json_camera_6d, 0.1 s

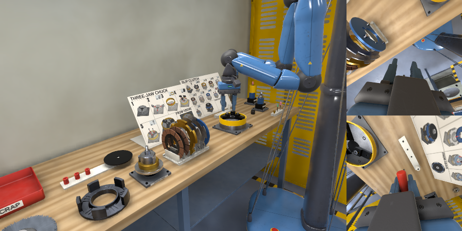R 394 -186 1480, 7 94 33, -36 -29 89, 22. L 260 -36 1018, 6 94 33, 100 -4 -7, 38. Base. Camera 533, -7 -94 -33
{"right": {"position": [0.394, -0.186, 1.480], "rotation": [-0.931, 0.177, -0.318, -0.358, -0.286, 0.889], "gripper": 0.022}, "left": {"position": [0.260, -0.036, 1.018], "rotation": [0.050, -0.331, 0.942, 0.997, -0.042, -0.068], "gripper": 0.038}, "base": [0.000, 0.000, 0.000]}

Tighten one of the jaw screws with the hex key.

{"right": {"position": [0.390, -0.176, 1.447], "rotation": [-0.661, 0.286, -0.694, -0.748, -0.172, 0.641], "gripper": 0.000}, "left": {"position": [0.260, -0.036, 1.018], "rotation": [0.050, -0.331, 0.942, 0.997, -0.042, -0.068], "gripper": 0.038}, "base": [0.000, 0.000, 0.000]}
